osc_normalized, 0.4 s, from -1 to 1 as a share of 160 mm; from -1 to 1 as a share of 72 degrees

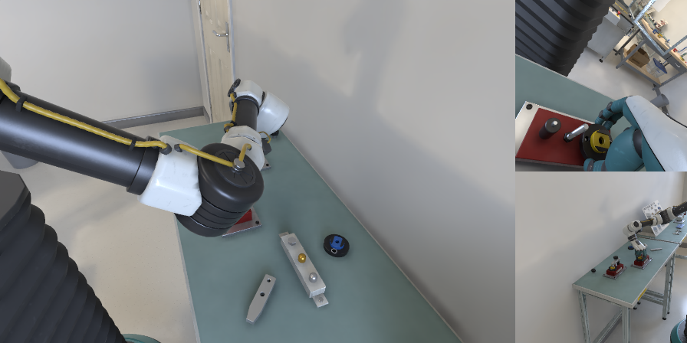R 337 -436 59, 1 1 -100, -4 100 1, 50, tips 15 13 124, 24 77 126, 6 78 125, -10 43 56, -22 42 51. Base. Camera -235 -514 548, 79 0 -62, 0 -100 0

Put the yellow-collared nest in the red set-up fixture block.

[0.002, -0.001, -0.029, 0.000, 0.000, 0.000, 0.26, -0.010, -0.121, 0.026, 0.007, 0.061, 0.013, -0.001, 0.058, 0.014, 0.000, 0.000, 0.000, 0.000, 0.000, 0.000, 0.000, 0.000, 0.000]
